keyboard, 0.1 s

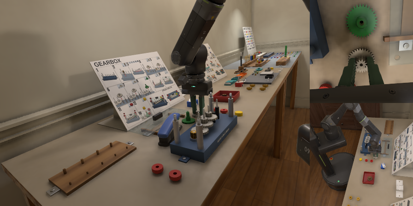R 143 266 733, 0 100 0, -78 0 63, 21. Base. Camera 287, -3 28 96, 99 12 0

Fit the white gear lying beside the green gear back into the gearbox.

> x13
